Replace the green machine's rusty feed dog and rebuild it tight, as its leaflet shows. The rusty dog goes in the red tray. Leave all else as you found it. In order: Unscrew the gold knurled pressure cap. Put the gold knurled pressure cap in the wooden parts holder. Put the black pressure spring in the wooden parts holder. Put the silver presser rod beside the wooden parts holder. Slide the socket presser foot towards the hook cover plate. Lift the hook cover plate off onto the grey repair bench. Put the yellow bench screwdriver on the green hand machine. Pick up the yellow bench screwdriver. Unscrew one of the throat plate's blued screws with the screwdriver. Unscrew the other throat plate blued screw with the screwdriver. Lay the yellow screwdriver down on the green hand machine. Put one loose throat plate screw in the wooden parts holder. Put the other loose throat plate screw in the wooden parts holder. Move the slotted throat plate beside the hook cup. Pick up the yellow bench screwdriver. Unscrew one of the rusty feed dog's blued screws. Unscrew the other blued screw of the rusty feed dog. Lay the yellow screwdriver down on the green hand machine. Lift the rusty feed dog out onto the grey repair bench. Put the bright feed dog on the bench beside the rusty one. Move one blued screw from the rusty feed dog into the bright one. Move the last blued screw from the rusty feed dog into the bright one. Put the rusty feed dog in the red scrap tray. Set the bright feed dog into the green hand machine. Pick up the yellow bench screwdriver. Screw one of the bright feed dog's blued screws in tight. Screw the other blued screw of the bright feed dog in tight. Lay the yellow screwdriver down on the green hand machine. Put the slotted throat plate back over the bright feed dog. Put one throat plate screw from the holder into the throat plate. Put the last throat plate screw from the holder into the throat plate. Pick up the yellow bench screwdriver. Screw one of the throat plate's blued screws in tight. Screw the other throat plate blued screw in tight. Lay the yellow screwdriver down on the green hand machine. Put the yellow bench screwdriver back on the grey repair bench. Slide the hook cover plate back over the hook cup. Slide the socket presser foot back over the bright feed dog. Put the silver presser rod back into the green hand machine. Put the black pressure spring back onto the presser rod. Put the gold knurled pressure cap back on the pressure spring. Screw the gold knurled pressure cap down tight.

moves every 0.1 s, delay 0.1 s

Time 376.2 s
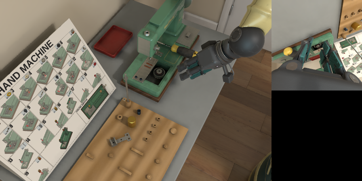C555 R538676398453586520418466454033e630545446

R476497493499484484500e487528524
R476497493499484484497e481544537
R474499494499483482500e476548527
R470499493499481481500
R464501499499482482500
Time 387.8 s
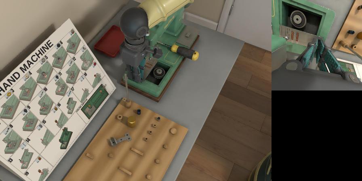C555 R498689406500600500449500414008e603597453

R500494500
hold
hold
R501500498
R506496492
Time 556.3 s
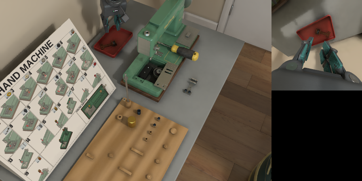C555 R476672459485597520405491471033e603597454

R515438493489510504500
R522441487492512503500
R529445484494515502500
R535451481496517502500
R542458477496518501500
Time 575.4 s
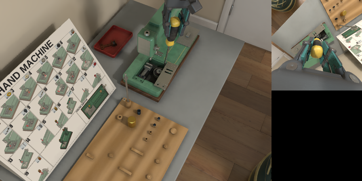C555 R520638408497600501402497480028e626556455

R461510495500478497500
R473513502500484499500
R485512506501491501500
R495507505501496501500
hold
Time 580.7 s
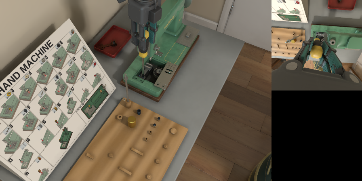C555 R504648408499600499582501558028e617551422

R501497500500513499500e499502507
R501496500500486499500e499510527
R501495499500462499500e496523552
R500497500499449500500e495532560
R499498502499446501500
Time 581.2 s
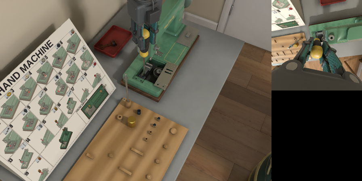C555 R505647408500600501571499570028e616560440

R500499500499446501500
R501498498500446500500
R500499499500446500500
R500501501500446500500
R500500500500446500500
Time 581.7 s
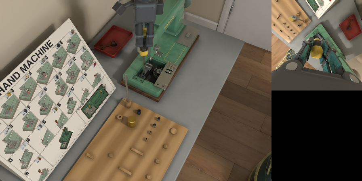C555 R504647408500600500475500597028e615570451

R501499499500448500500
R501500500500448500500e498512510
R500500501500448501500
R501500500499449500500
R501500500500448500500
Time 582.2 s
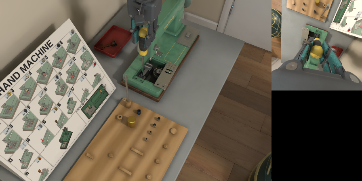C555 R505647408500600500405500530028e613577458

R500500500500451500500
R500500500500459500500
R500499500500468500500e499505503
R500500500500480500500
R500500499500489500500
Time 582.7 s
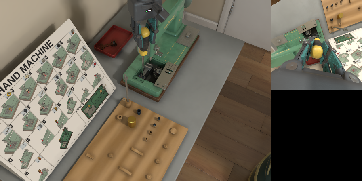C555 R505647409500600500411500455028e612582460

hold
hold
hold
hold
R502501499500502500500
R503502499500503500500
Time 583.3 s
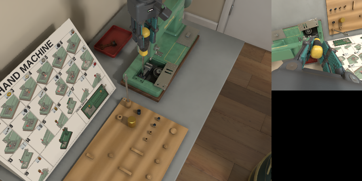C555 R505647408500600500413500450028e612582461

R502502499500503500500
R501502499500503500500
R500502499500510500500
R500502499500520500500
R500502499500534500500
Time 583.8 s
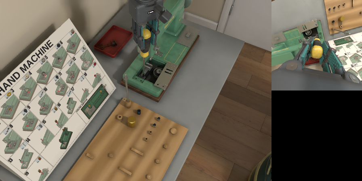C555 R505648408500600500407500463028e613581460

R499502499500546500500
R499503499500552499500
R499503499501552499500e502485488
R499503499501552499500
R499503499501552499500
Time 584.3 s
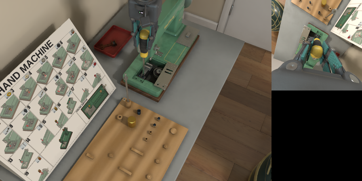C555 R505648408500600499409500541028e613576457

R499503500501552499500
R500503500501553499500
R500503500501553499500e503485485
R500503500501553499500
R500503500501555499500
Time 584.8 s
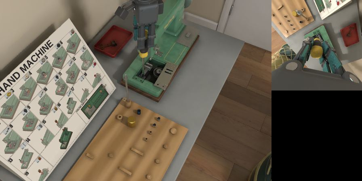C555 R505648408500600499496501600028e615567449

R500503501501555499500e502484481
R501503500501554498500
R501503500501555498500
R501503500501552498500
R501501500501530498500
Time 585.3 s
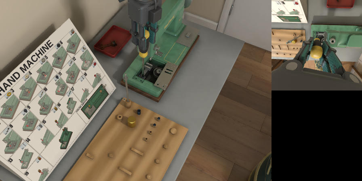C555 R504648408499600499584502553028e617559440

R501498500501504498500e499502500
R500496500501476499500e497513516
R499496500500456500500e497517522
R499498500499448501500e497516519
R500499499499446500500
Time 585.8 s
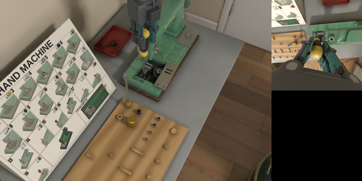C555 R504647408500600500565500576028e615564446

R501499499500445500500
R501499500500446501500
R501500500500447501500
R500500500500448500500e498513511
R500500500500449500500
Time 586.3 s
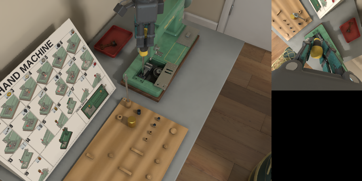C555 R505647408500600500467500595028e614573454

R501500500500449500500
R501500501500448500500
R500500501500448500500
R500499500500449500500
R501500500500449500500e499509506
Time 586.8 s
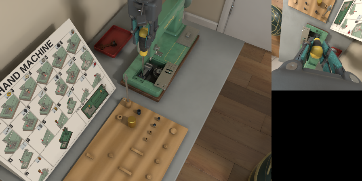C555 R505647408500600501403500524028e613580459

R500500500500453500500e500503502
R500500500500461500500
R500500500500472500500
R500500500500483500500
R500499500500492500500
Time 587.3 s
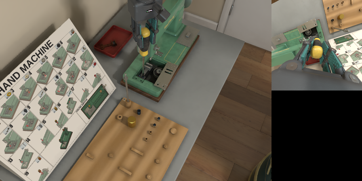C555 R505647409500600501411501454028e612583461

R500499499500497500500
hold
R500499500
hold
hold
R501501500500501500500
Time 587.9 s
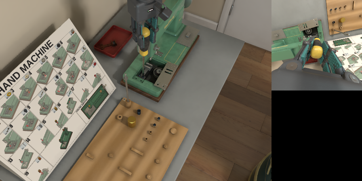C555 R505647408500600500414501450028e612583461

R501503500500503500500
R501503500
R500502500500503500500
R500502500500510500500
R501502499500520500500e502493497
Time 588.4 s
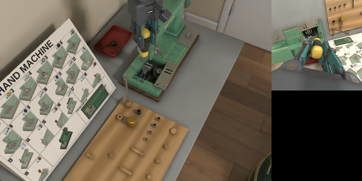C555 R505648409500600500409501458028e612583461

R501502499500534500500
R501502498500546500500
R500502498500551499500
R500502498501552499500
R500503499500553499500
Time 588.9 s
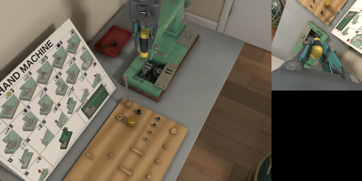C555 R505648408500600500408500540028e613577458

R500503499500553499500e502485488
R500503499500553499500
R500503498501552499500
R500503499501552499500
R500503500500553499500
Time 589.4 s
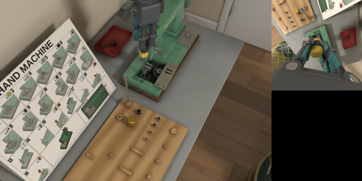C555 R505648408500600499486501599028e615569451

R500503500500555499500e501485482
R500503499501555498500
R500503499501555498500
R500503499501554498500
R500503500501551498500
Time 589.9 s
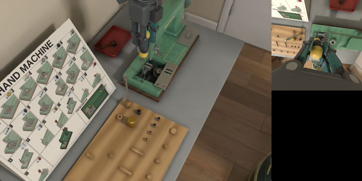C555 R505648408499600499579502561028e616561443

R501501500501530498500
R501498500501503499500e499502501
R500496500500476499500e497512515
R500496500500456500500e496516521
R500498499500447501500e497516520
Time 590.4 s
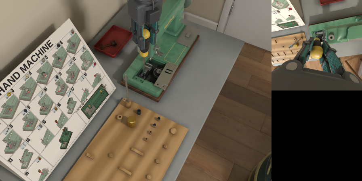C555 R505647408500600500573500569028e616563445

R500499499500446500500
R501499500500446500500
R501499501499446500500
R501500501499447500500e498513513
R500500500500448501500
